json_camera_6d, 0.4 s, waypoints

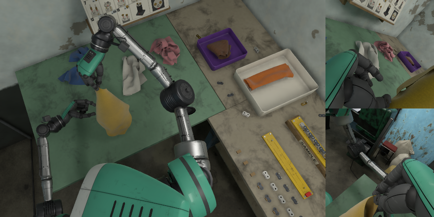R -231 -76 889, 3 64 77, -72 55 -43, 0, tips 11 43 124, 18 50 125, 6 45 63, -10 43 56, -22 41 51. L -314 3 1137, 97 5 23, 5 92 -40, 15, tips 15 -26 124, 15 -68 125, 6 -43 74, -10 -41 65, -21 -39 60. Base. Camera 2042, 0 -39 -92
{"right": {"position": [-0.231, -0.076, 0.889], "rotation": [0.696, 0.537, -0.476, -0.717, 0.549, -0.428], "gripper": 0.000, "thumb": [0.011, 0.043, 0.124], "index": [0.018, 0.050, 0.125], "middle": [0.006, 0.045, 0.063], "ring": [-0.010, 0.043, 0.056], "little": [-0.022, 0.041, 0.051]}, "left": {"position": [-0.314, 0.003, 1.137], "rotation": [0.235, -0.397, -0.887, 0.048, 0.916, -0.397], "gripper": 0.015, "thumb": [0.015, -0.026, 0.124], "index": [0.015, -0.068, 0.125], "middle": [0.006, -0.043, 0.074], "ring": [-0.010, -0.041, 0.065], "little": [-0.021, -0.039, 0.060]}, "base": [0.000, 0.000, 0.000]}

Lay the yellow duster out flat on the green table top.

{"right": {"position": [-0.231, -0.076, 0.889], "rotation": [0.696, 0.537, -0.476, -0.717, 0.550, -0.428], "gripper": 0.000, "thumb": [0.016, 0.054, 0.120], "index": [0.019, 0.039, 0.121], "middle": [0.006, 0.045, 0.063], "ring": [-0.010, 0.044, 0.056], "little": [-0.021, 0.041, 0.051]}, "left": {"position": [-0.256, -0.005, 1.137], "rotation": [0.207, -0.409, -0.889, 0.110, 0.913, -0.394], "gripper": 0.015, "thumb": [0.015, -0.026, 0.124], "index": [0.015, -0.068, 0.125], "middle": [0.007, -0.044, 0.075], "ring": [-0.010, -0.041, 0.065], "little": [-0.021, -0.039, 0.060]}, "base": [0.000, 0.000, 0.000]}
